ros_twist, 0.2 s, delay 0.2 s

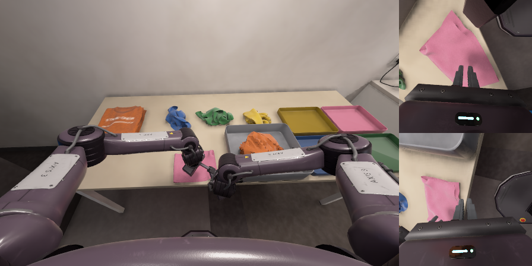R 382 -89 81, 39 1 -92, -88 -30 -37, 7. L 463 13 81, 24 -1 -97, -79 58 -20, 10. Base. Head 0 50. Camera 132 -16 754, 64 1 -77, 0 -100 -1

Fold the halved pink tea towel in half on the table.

right_twist: {linear: {x: 0.060, y: 0.026, z: -0.012}, angular: {x: 0.12, y: -0.11, z: -0.32}}
right_gripper: {position: 0.009}
left_twist: {linear: {x: -0.013, y: 0.078, z: -0.017}, angular: {x: -0.23, y: -0.27, z: 0.58}}
left_gripper: {position: 0.007}
cmd_vel: {linear: {x: 0.000, y: 0.000}, angular: {z: 0.00}}
head: {pan: 0.00, tilt: 0.00}
